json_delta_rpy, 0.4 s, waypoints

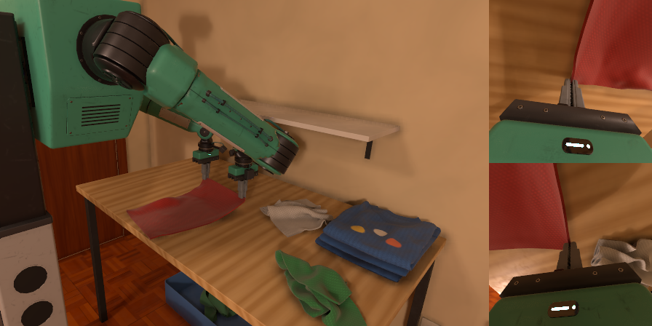R 594 -57 73, 0 0 -100, 99 -11 0, 3. L 614 188 71, -2 1 -100, -100 0 2, 3. Base. Camera -243 -848 584, 69 65 -32, 69 -72 4

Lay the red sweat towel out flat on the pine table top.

{"right": {"position": {"x": -5.8, "y": 1.4, "z": 82.2}, "rotation": {"roll": -0.5, "pitch": -5.0, "yaw": 1.8}, "grip": 0.00}, "left": {"position": {"x": -15.7, "y": 0.9, "z": 82.6}, "rotation": {"roll": -0.1, "pitch": -4.9, "yaw": 0.0}}, "base": {"forward": 0.5, "left": 0.2, "turn_left": 0.0}}
